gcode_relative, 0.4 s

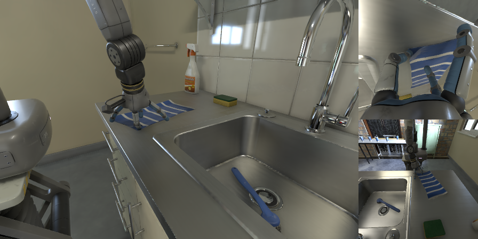R 365 64 936, 19 36 -91, 44 80 40, 39, tips 0 -24 127, 87 0 115, 0 28 126, -88 0 115. Camera 198 -447 1150, 49 79 -38, 85 -53 0

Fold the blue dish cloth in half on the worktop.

G91 G1 X-4.1 Y-4.5 Z3.1 A-3.9 B2.3 C0.2 S121.8
M100 (thumb) 0.0 -19.6 -6.3
M100 (index) 4.2 0.0 -2.9
M100 (middle) 0.0 3.4 -0.6
M100 (ring) -2.8 0.0 -1.7
